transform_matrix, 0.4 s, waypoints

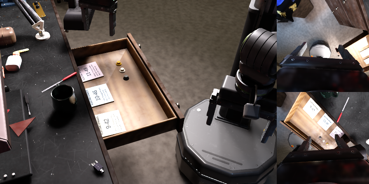R 365 -501 287, 12 2 -99, 5 -100 -1, 82. L 600 -14 295, 0 0 -100, 0 -100 0, 110. Camera 1065 -46 807, -65 -29 -70, -41 91 0
right matrix: 0.992 0.049 0.118 0.365 0.047 -0.999 0.020 -0.501 0.119 -0.015 -0.993 0.287; gripper: 0.082
left matrix: 1.000 0.001 -0.002 0.600 0.001 -1.000 0.002 -0.014 -0.002 -0.002 -1.000 0.295; gripper: 0.110

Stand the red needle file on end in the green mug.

right matrix: 0.942 0.132 0.310 0.426 0.122 -0.991 0.050 -0.536 0.314 -0.009 -0.949 0.238; gripper: 0.063
left matrix: 1.000 0.001 -0.001 0.600 0.001 -1.000 0.001 -0.013 -0.001 -0.001 -1.000 0.295
